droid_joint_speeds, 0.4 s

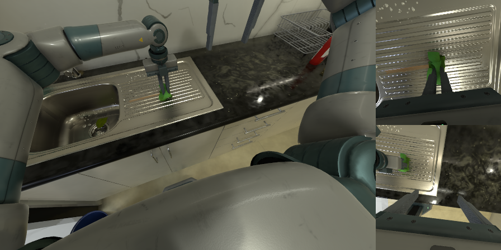R joints 106 53 -72 108 -70 115 -118, 515 -313 246, 0 0 -100, 0 -100 0, 128. L joints 94 5 -95 84 -86 86 -101, 601 -81 16, 0 1 -100, 1 -100 -1, 12. Torso joints 631. Camera 120 -25 461, 49 -18 -85, -34 -94 0

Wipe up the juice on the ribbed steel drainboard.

[0.00, 0.00, 0.00, 0.00, 0.00, 0.00, 0.00, 0.00, -0.01, 0.09, 0.00, -0.06, 0.00, 0.01, -0.15, 0.95, 0.000]
